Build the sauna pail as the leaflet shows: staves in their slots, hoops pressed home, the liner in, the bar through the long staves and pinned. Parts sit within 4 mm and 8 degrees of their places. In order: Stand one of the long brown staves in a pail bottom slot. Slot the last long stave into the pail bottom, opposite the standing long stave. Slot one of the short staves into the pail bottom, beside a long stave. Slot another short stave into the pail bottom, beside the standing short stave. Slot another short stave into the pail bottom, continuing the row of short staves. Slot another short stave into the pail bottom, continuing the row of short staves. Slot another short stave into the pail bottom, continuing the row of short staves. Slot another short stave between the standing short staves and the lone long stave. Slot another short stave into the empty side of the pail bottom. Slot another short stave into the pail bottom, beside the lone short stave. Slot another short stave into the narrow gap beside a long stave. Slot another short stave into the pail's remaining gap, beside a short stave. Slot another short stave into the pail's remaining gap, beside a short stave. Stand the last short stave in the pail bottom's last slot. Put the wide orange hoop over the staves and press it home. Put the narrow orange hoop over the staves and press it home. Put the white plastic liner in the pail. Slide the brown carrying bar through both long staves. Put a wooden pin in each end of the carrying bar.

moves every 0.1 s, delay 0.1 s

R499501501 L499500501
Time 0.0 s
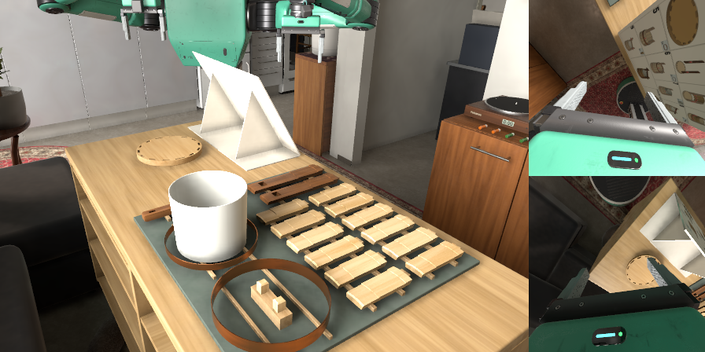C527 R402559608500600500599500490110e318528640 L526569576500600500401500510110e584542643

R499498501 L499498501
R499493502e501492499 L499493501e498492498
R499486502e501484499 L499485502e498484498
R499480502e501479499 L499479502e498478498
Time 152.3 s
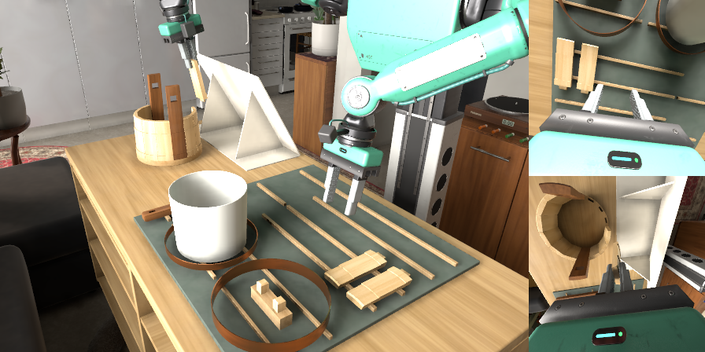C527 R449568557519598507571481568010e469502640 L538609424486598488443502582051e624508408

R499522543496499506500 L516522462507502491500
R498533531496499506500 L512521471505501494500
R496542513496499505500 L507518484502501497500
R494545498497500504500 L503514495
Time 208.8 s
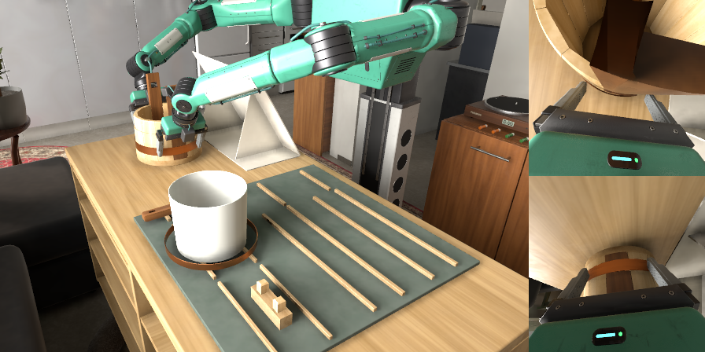C527 R413623572527586456584500554110e440548675 L438624533474586543585499553110e535543490

R495500509 L505500493
R497500507
L501500499
R499501501
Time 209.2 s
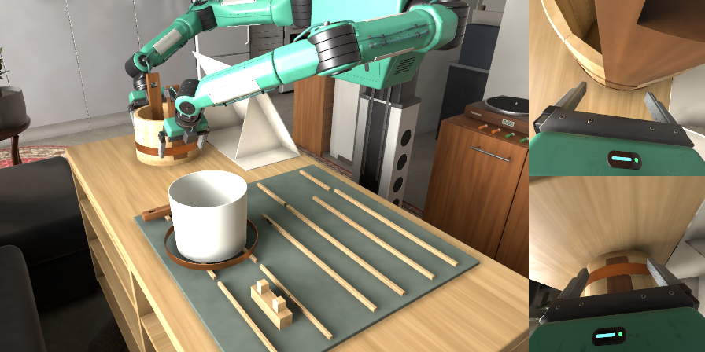C527 R412624574529585456584500555110e441548676 L439624531472586543584500555110e537543487

hold
hold
hold
R499501502 L500501502
R498502504 L499502503
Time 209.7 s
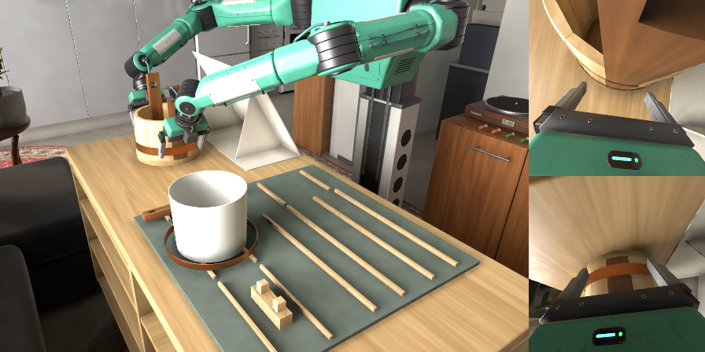C527 R412624574529585456584500555110e441548676 L439624531472586543584500555110e537543487

R498503504
L499501502
hold
hold
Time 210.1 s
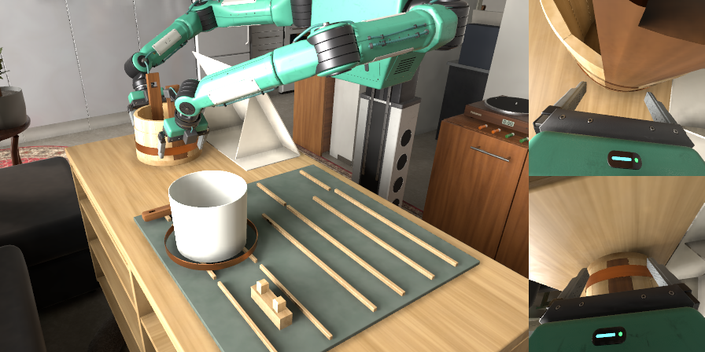C527 R411624575529585456584500555110e441549676 L439624531472586543584500555110e536543488

R500499501 L501500501
R499489503 L502496499
R498477506 L504491497
R496467509 L506486495
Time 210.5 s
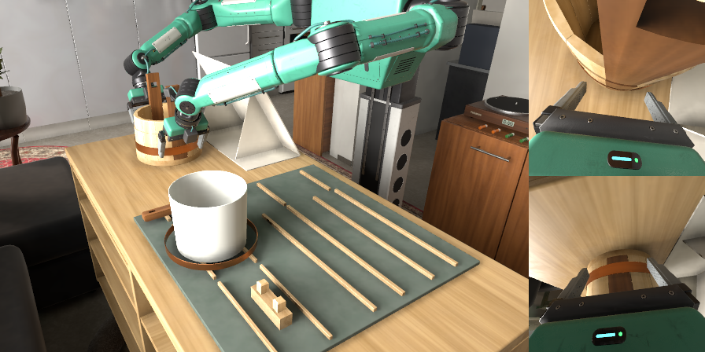C527 R411621575529585456584500555110e441548677 L439623530472586543584500555110e537542487

R495460509 L507482492
R491459506 L506479488
R485461501501499500500 L505478485499499500500
R478465494501498501500 L502479481499498499500
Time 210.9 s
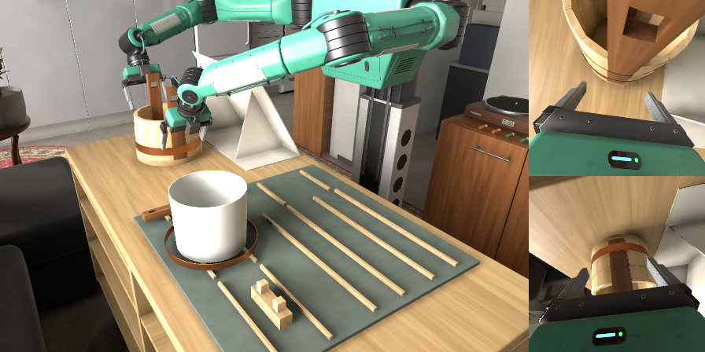C527 R408603578528585456584500555110e442543681 L442614526472586543584500555110e540537483

R472469487501497501500e487486468 L501481479499497498500
R467478478501497501500 L500482476499496498500
R465485469501497501500 L499483474499496499500
R466491462502496502500 L498483473498496499500
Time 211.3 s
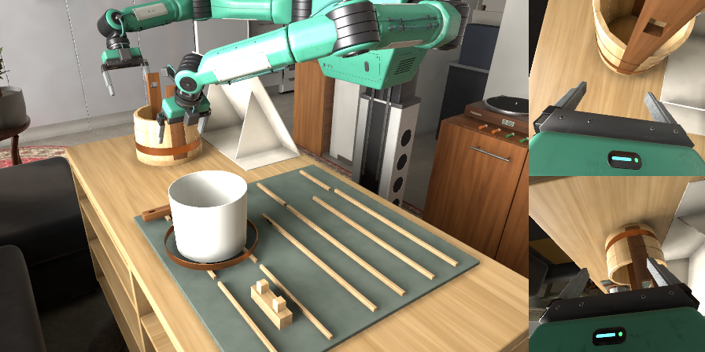C527 R395591570529586459581500558110e438538669 L443606515472587540581499559110e544531479

R470494457502495502500 L497483473498496499500
R485495452502495502500 L497482475498496499500
R502496450502496503500 L498481476498496499500
R517497453502496503500 L499481478498496498500
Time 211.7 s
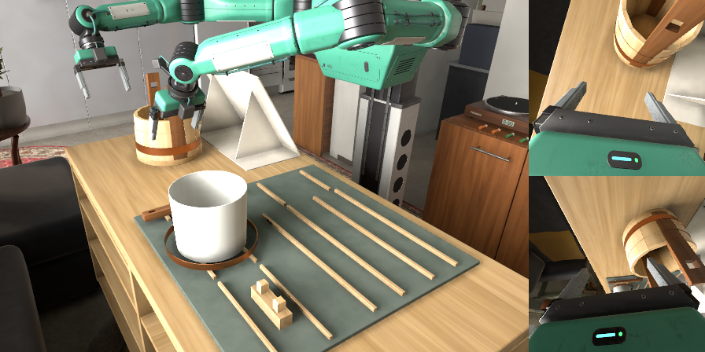C527 R386588550530588464577500564110e434537641 L442598503470588536577500564110e546526477

R527499457501496502500 L499482478498496498500
R533499461501496502500 L498483480498496499500
R535499464501496501500 L497486481498496500500
R530506470501497501500 L498488484499497499500
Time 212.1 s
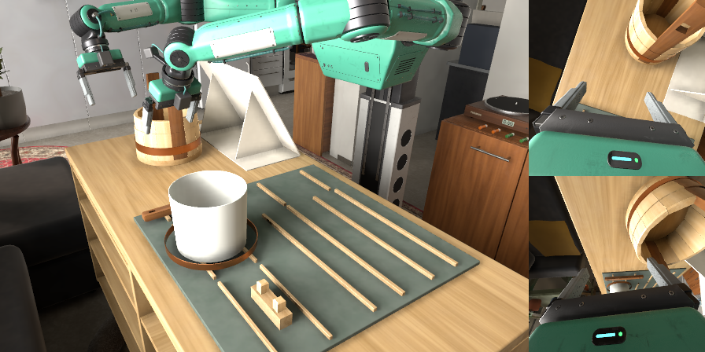C527 R398586531530590468573501569110e435536628 L441590493470590532573500569110e547522477

R523515477501498501500 L498491486499498499500
R512517489 L498494491
R504515497 L499496496
R500509502 L500497499
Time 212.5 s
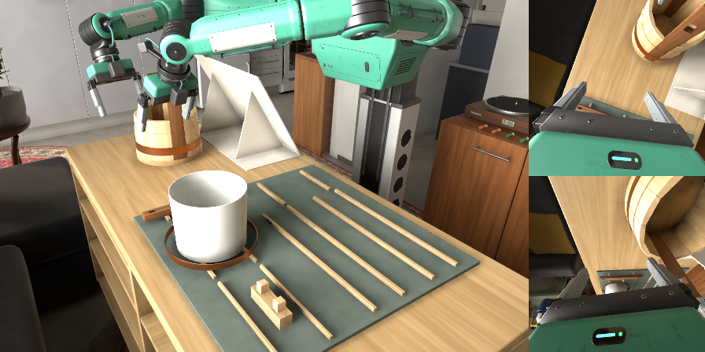C527 R406592522529591470571500571110e435537622 L441586487470590530571500570110e547521477

hold
hold
hold
R500501501
B501507502
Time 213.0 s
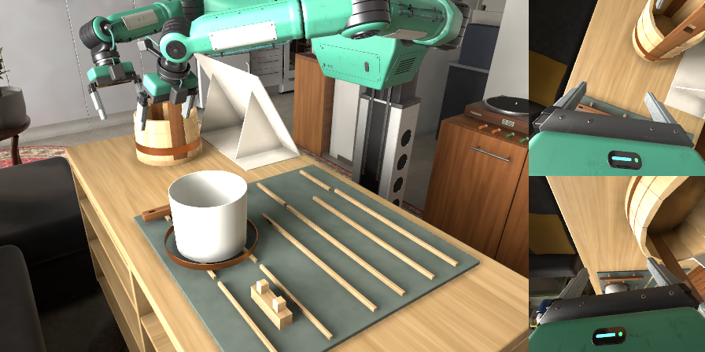C527 R406593522529591470571500571110e435538622 L441586487470590530571500570110e547520477

R500501502 B504518506
B507531510
B509542514
B511552517
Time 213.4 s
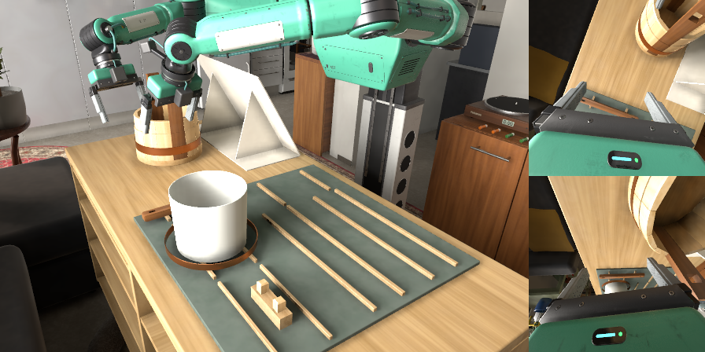C527 R409593516530590470570500571110e439538613 L444585482470591529570500571110e553521470

B512558519
B512560520
B512558520
B511555519
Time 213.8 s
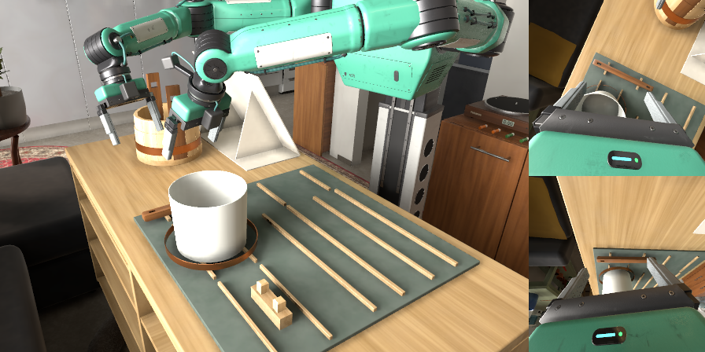C527 R428595480532591472566500576110e451538583 L465587448469591528566499575110e575520446

B509550517
B508542515
B507530511
B505517506
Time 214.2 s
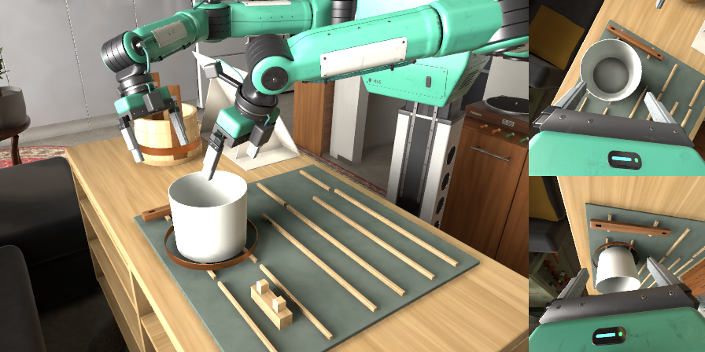C527 R448593454533591474561500579110e465537556 L487585423466590526562500579110e596520425

hold
hold
hold
hold
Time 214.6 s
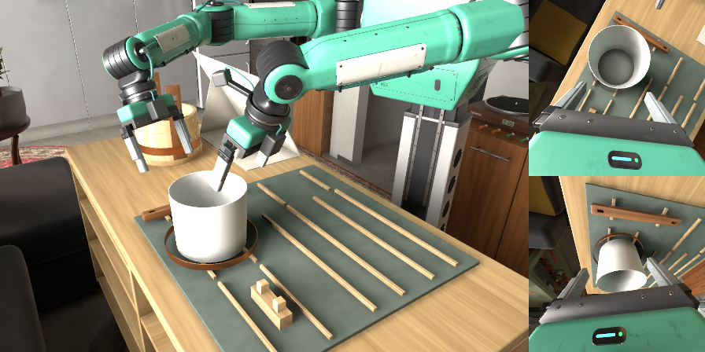C527 R451594449533591474561500579110e467537551 L489586419466591526561500579110e599520422

hold
hold
hold
hold
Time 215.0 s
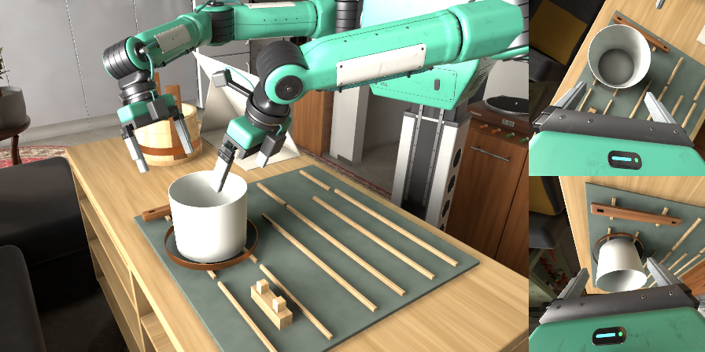C527 R451594448533591474561500580110e467538550 L490586418466591526561500579110e599521422

hold
hold
Re502498494
Re503490493 Le496504502
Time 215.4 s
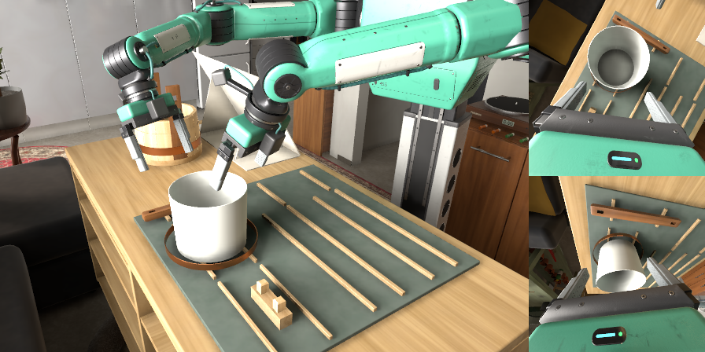C527 R451594449533591474561500579110e467538550 L489586419466591526561500579110e599520422

Re503484491
Re504482490
Re505481490
Re506481489
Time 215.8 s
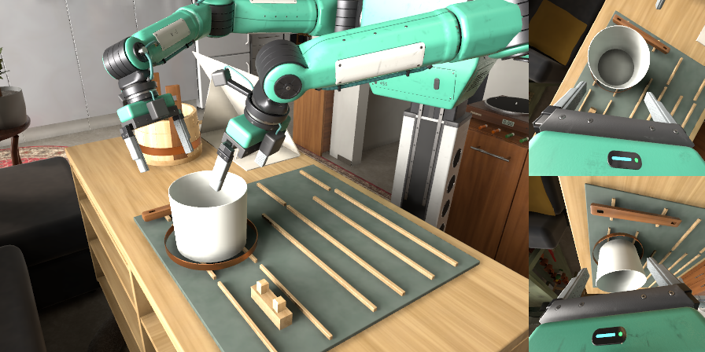C527 R451594449534591474561500580110e468531549 L489586419466591526561500579110e599520422

Re507481488
Re507485487
Re508486487
Re508487486
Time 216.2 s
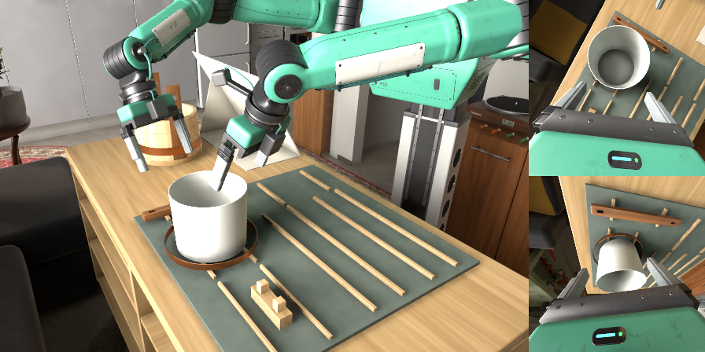C527 R451594449534591474561500579110e470521547 L489586419466591526561500579110e599520422

hold
hold
hold
hold
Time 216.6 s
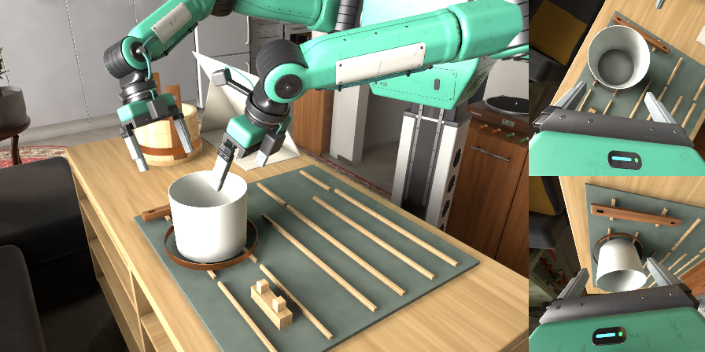C527 R451594449533591474561500579110e472517545 L490586418466591526561500579110e599520422

R503507500e499513496 L503510499
R504516499e498521496 L505522497
R504527497 L507534497
R504534496 L508542497
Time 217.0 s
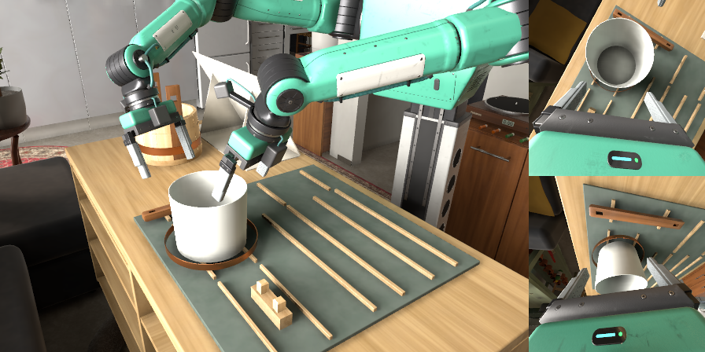C527 R451597449533591474561500580110e471521545 L490591418466591526561500579110e599523421

R507537496 L508546497
R508536497 L507545497
R506531498 L505539498
R504526499 L504533499500499500500
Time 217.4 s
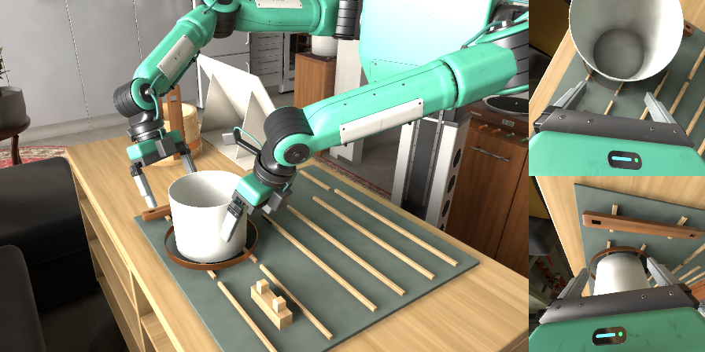C527 R453615447534591474561500580110e471530541 L493613416466591526561500579110e600534420

R504518500500499500500 L503524500
R503510500 L503515500
R502504500 L503507500
R502500500
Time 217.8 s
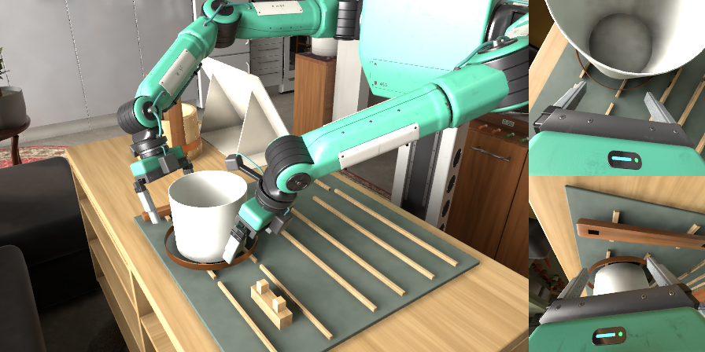C527 R454623446534591475560500580110e472536539 L494623416466591526560499580110e599541420

hold
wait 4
R503497500 L502497500
R504497499 L503497499
R503497500
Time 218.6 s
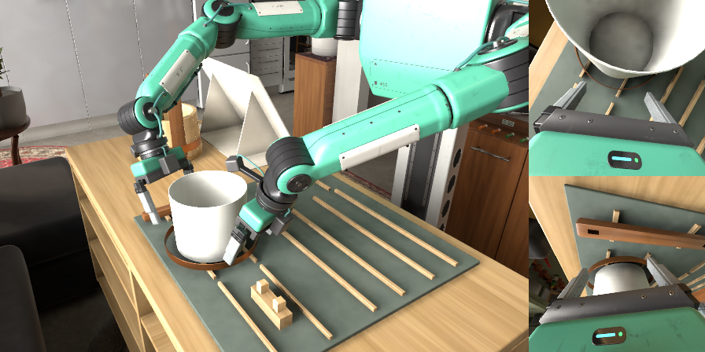C527 R454622446534591475560500580110e472536539 L494623416466591526560500580110e599541420

hold
hold
hold
R500507499 L500505500
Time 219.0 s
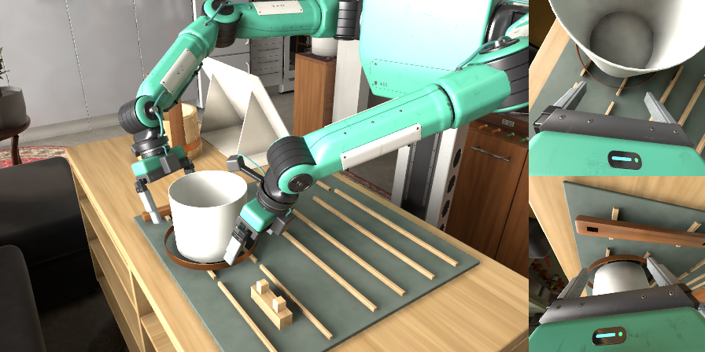C527 R455622446534591475560500580110e472536539 L494622415466591526560500580110e599541420

R499515498 L498512500
R500519498 L497516501
R501517498 L497515502
R504510497 L497509504
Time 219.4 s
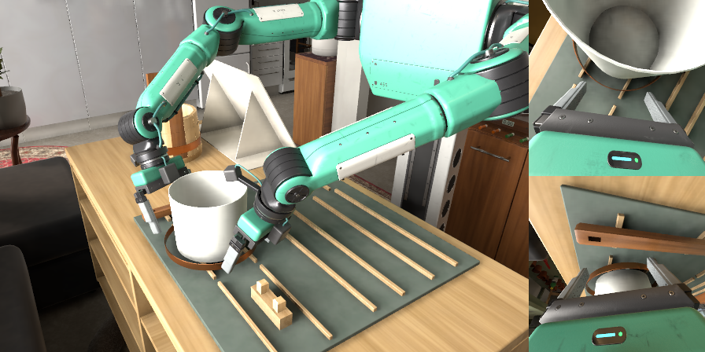C527 R454629445534591475560500580110e473540537 L493628415467591526560499580110e597545422

R505503497500501501500 L498503505
R506500497 L498499505
R507499497 L497499505
R507499497 L496499505
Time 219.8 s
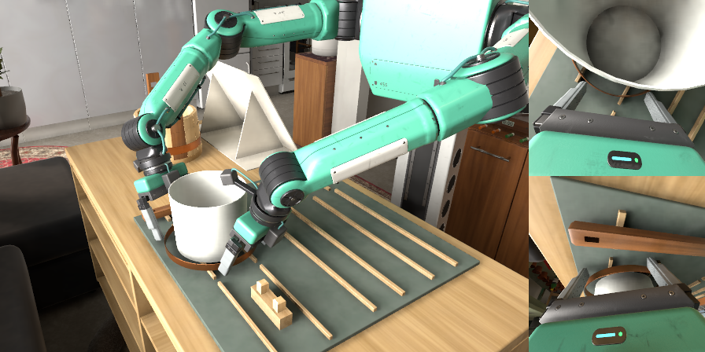C527 R456631443533591475560500580110e474542535 L491630417466591526560500580110e595547423

R507498496 L496499507
hold
R508499496
hold
hold
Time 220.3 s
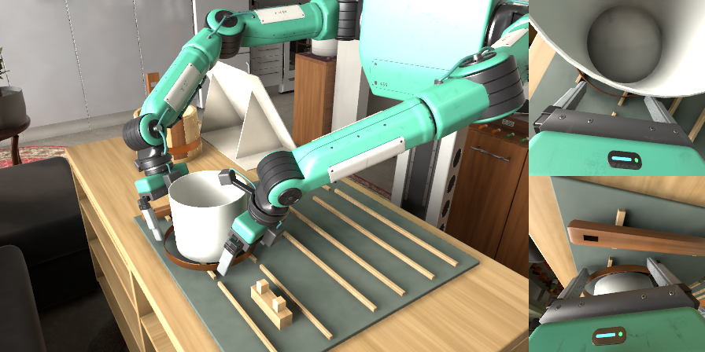C527 R456631443532591475560500580110e474542534 L490630417467591525560500580110e594547424

R508489496 L497490507
R508478495 L497479507
R508466495 L497468507
R509459496 L497462508
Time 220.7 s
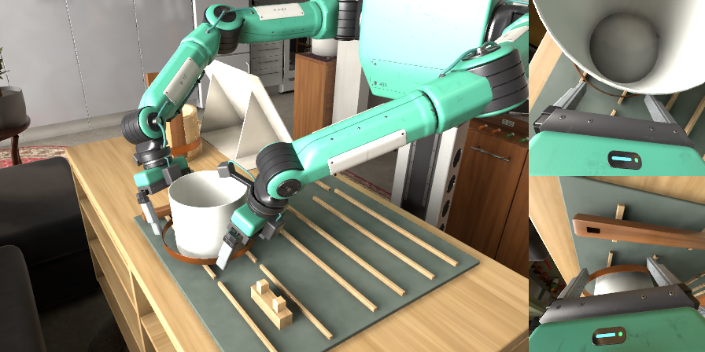C527 R456626443532592476560500580110e474539535 L490625416468591525560500580110e595544423

R508456496 L497459507
R508457495e502480499 L496459507
R507459496e503480499 L496458507
R508458497 L498456507
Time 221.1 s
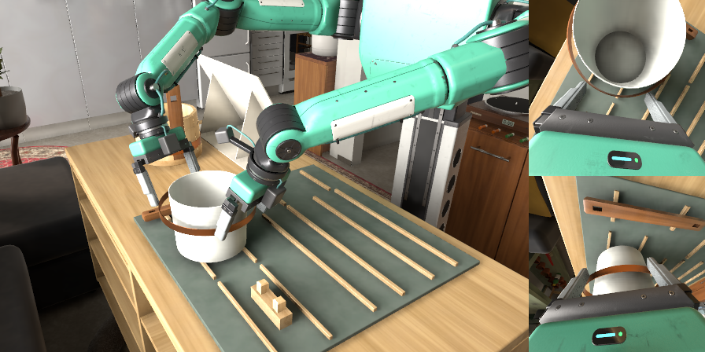C527 R456610443532592475560500580110e473528538 L490610417468591524560500580110e597534422

R513457498499501498500 L501454506501502502500
R519456497498504498500 L506454502501504502500
R531457496497507496500 L515458497503508504500
R541458494496510495500 L522463493505511505500
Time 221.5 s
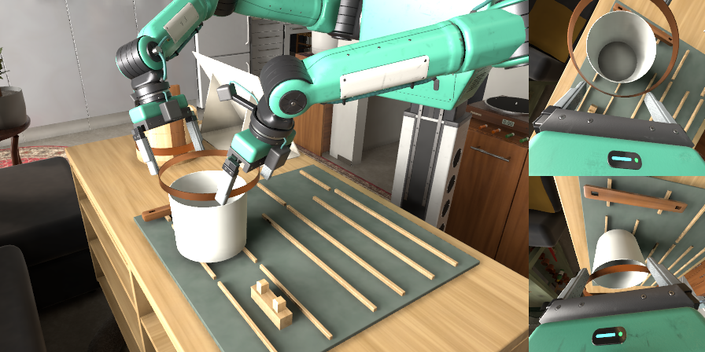C527 R459591443531591473564501577110e473517543 L493589416468591526563500577110e601523420

R546462493495511495500 L525467492505512505500
R545466493495511495500 L523468494505511505500
R539472494496509496500 L518473498505510504500
R532478495496507496500 L513479500504508503500
